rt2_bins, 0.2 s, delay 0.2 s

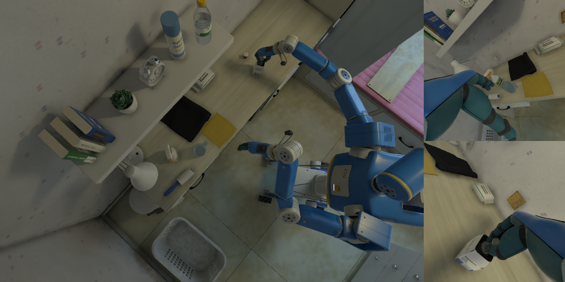R 606 -637 982, 0 0 -100, 100 -8 0, 7, tips 15 35 124, 21 53 125, 4 59 126. L 609 -55 1233, 0 0 -100, -100 0 0, 96, tips 15 12 123, 21 -106 124, 4 -106 125. Base. Camera 773 108 2279, 3 -16 -99, -98 -18 0

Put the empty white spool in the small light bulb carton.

0 127 128 124 128 128 128 167 128 116 128 128 144 128 128 137 127 128 128 128 128 128 128 0 128 128 128 128 128 128 128 128 128 128 128 128
